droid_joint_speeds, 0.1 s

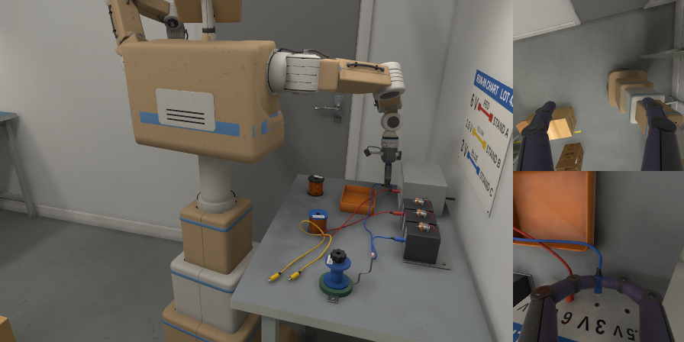R joints 84 42 -118 57 -71 12 98, 377 -486 36, -19 -8 -98, 97 15 -20, 4, tips 0 -11 129, 0 10 130. L joints -21 144 21 114 -55 39 -122, 342 376 323, 0 0 -100, 0 -100 0, 126, tips 0 75 146, 0 -74 147. Torso joints 605. Base. Camera -893 -613 604, 82 42 -39, 45 -89 -1

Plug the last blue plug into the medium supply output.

[-0.01, -0.04, -0.06, -0.24, 0.00, 0.15, -0.19, 1.00, 0.000, 0.000, 0.000, 0.000, 0.000, 0.000, 0.00, 0.00, 0.00, 0.00, 0.00, 0.00, 0.00, 0.00, 0.000, 0.000, 0.000, 0.000, 0.000, 0.000, 0.000, 0.000, 0.000, 0.00]
